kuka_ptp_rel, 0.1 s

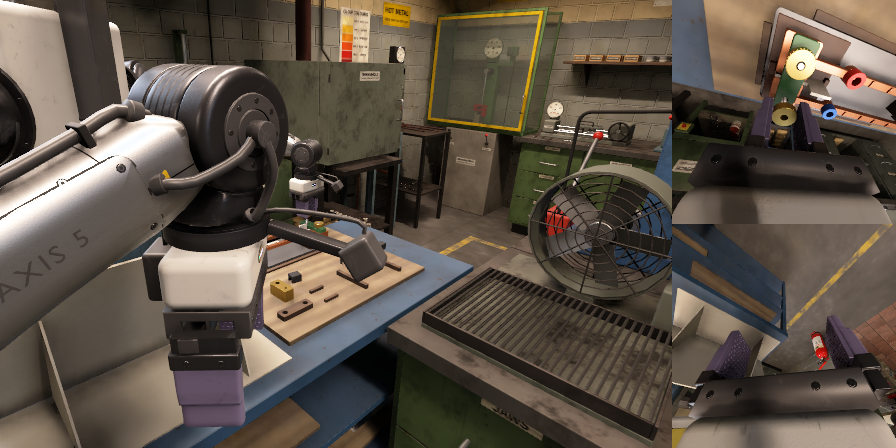R joints 37 72 -25 135 89 -110 54, 347 -357 299, 0 0 -100, 0 -100 0, 94. L joints 13 79 -32 104 74 -75 160, 389 516 102, 0 0 -100, -66 -75 0, 27. Torso joints 429. Base. Camera 411 -615 510, 5 93 -37, 100 -5 3

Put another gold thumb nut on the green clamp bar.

L: PTP_REL {A1 -0.02, A2 -0.15, A3 -0.05, A4 -0.17, A5 -0.13, A6 0.07, A7 -0.08}
L: GRIP(0.5)
